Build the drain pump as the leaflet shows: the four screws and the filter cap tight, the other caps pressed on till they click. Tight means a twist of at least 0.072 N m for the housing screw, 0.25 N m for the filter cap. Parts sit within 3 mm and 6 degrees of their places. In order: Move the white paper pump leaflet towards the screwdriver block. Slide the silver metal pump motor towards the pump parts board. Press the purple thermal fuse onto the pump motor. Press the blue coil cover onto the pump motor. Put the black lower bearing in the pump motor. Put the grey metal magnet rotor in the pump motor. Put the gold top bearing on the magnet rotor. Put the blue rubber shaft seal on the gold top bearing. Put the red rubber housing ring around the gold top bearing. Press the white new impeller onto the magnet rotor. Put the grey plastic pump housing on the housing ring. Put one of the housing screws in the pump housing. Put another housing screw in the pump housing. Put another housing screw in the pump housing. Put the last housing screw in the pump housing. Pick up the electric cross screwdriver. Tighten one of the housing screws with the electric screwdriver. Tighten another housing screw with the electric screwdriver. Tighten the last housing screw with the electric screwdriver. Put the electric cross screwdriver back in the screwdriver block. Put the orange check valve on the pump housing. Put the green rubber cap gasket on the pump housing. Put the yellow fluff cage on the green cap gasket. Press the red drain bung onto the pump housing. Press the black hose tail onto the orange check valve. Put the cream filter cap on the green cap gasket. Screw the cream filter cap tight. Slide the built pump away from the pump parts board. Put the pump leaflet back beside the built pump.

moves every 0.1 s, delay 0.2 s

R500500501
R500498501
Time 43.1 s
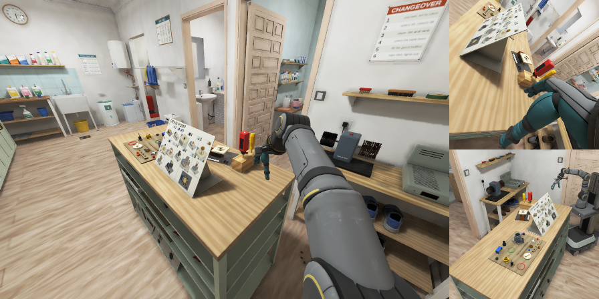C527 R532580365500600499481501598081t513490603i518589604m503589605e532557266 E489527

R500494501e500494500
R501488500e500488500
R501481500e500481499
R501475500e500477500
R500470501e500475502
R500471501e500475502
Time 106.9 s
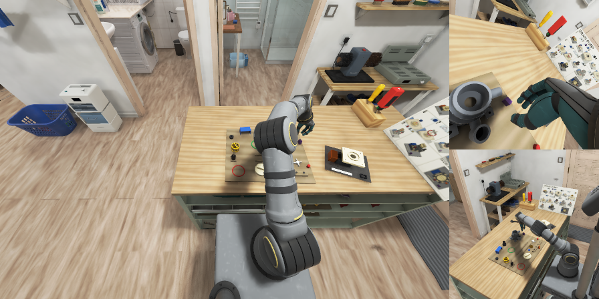C553 R592645382488599498597512522021t513523605i520556605m505556606e530575314 E500553

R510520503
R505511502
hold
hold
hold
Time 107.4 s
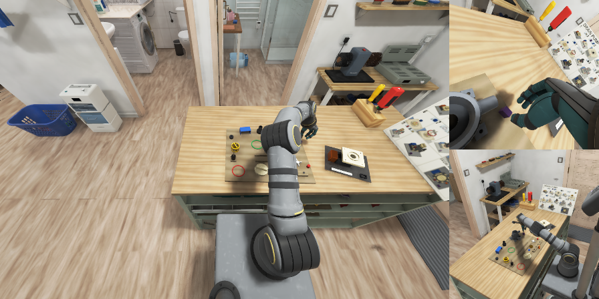C553 R601654384488599498598512519021t513523605i520556605m505556606e536582318 E500553

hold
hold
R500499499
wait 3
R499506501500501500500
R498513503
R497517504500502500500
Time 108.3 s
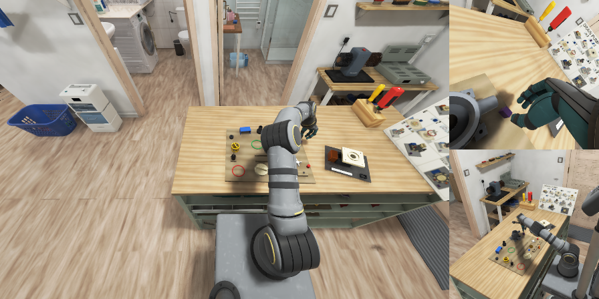C553 R601654384488599498598512519021t513523605i520556605m505556606e536582318 E500553

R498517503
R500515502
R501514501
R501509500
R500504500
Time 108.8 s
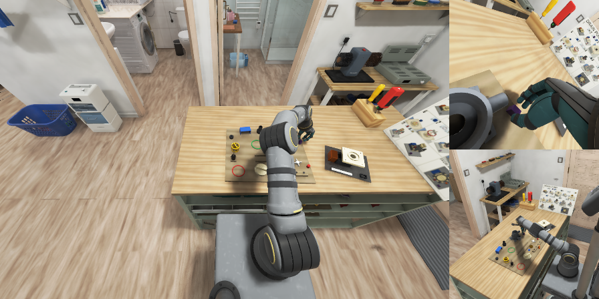C553 R600661386488599499598512517021t513523605i520556605m505556606e536586320 E500553

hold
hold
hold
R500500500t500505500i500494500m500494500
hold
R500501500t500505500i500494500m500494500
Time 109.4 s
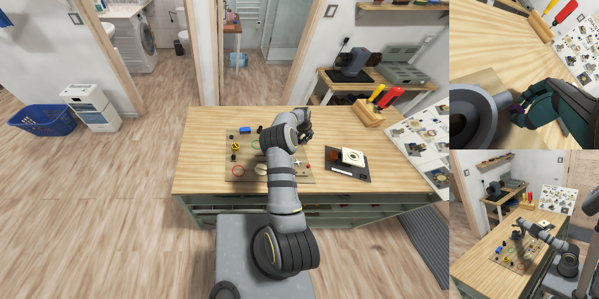C553 R600663386488599499598512517020t513523605i520556606m505556606e536587321 E500553

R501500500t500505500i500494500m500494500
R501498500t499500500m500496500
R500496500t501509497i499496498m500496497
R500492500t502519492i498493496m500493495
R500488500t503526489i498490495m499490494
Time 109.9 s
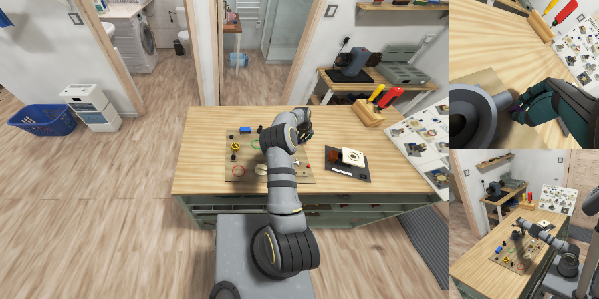C553 R600663386488599499598512517010t513526605i520548606m505548607e536587321 E500553

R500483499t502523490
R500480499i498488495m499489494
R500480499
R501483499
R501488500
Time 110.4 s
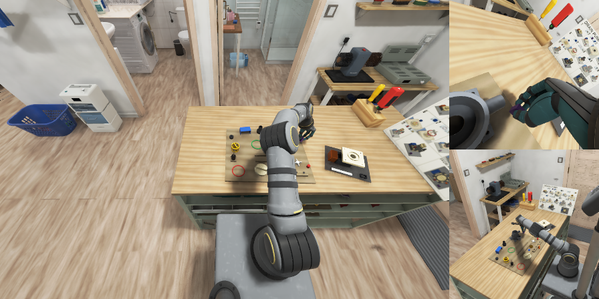C553 R600657386489599499598512517007t513530604i520549605m504548605e536584319 E500553

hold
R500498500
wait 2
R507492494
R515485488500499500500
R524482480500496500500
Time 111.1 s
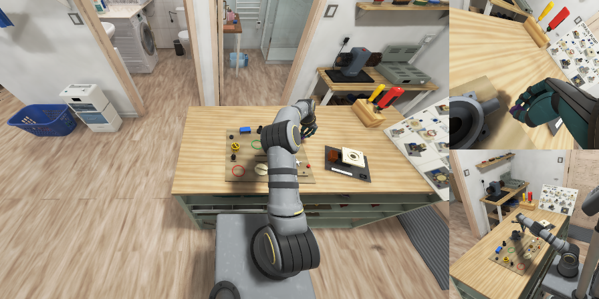C553 R600653385488599499598512517007t513530604i520549605m504548605e536582318 E500553

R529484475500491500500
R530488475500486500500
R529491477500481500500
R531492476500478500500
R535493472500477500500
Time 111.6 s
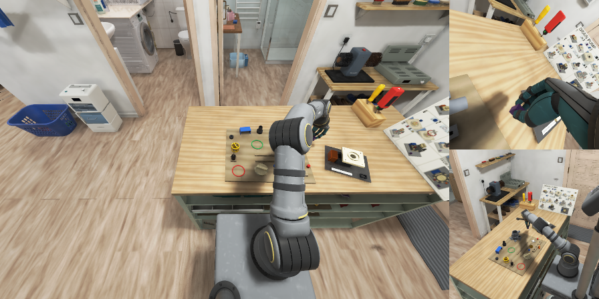C553 R610647377489599498596512526007t513530604i520549605m504548605e540574314 E500553

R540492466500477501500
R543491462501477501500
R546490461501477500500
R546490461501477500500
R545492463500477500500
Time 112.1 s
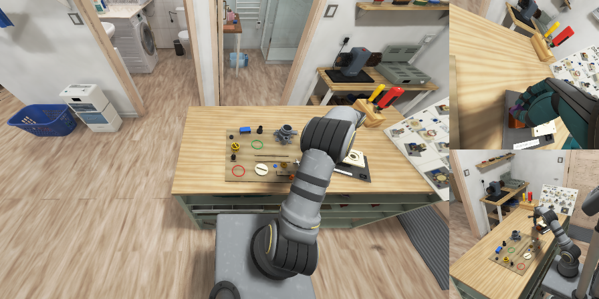C553 R624644366489599494583512554007t513530604i520549605m504548605e555565303 E500553

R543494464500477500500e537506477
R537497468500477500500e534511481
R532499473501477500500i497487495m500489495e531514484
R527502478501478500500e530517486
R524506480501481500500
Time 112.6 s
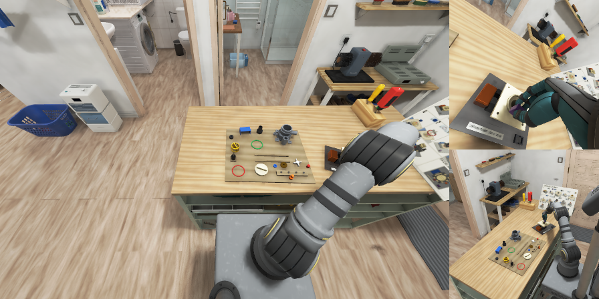C553 R646640348492599491557512581007t513530604i520549605m504548605e572566291 E500553

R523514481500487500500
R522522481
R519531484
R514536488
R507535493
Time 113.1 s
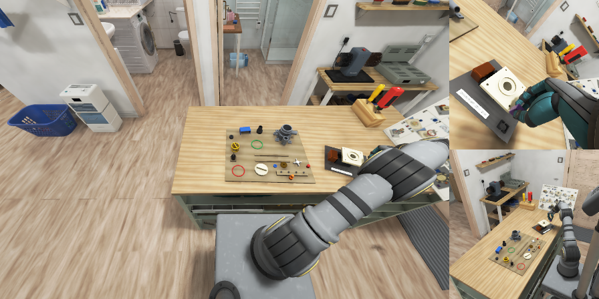C553 R657645339494599490535512593007t513530604i520548605m504548605e584574287 E500553

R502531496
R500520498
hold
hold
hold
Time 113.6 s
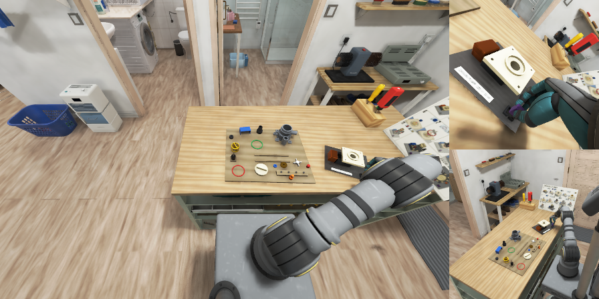C553 R661659335494599490534512593007t513530604i520548605m504548605e589581286 E500553

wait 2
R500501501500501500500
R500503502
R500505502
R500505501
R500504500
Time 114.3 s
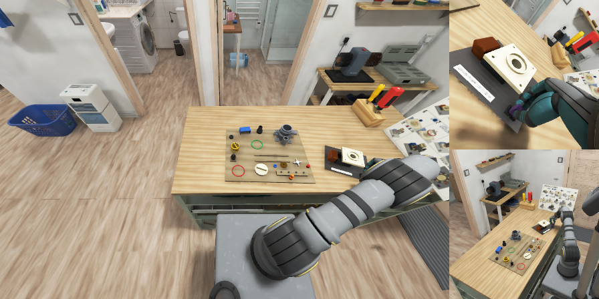C553 R661660336494599490535511593007t513530604i520548605m504548605e589581286 E500553

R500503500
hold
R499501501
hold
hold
